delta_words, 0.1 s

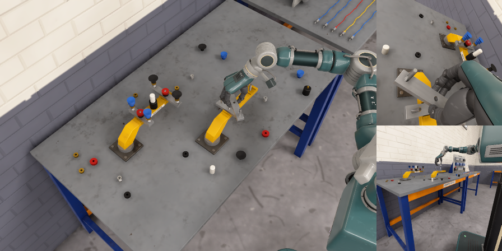R 153 1112 895, 0 100 0, -97 0 -26, 21, tips 15 28 124, 24 64 125, 6 63 125, -10 43 56, -22 42 51. Base. Camera 2155, -1 82 58, 100 2 0

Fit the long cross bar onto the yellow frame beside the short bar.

R right 28 up 9 away 45 ccw 15 close 15t502519494i498490497m500490496r500500500l500500500 B500500500
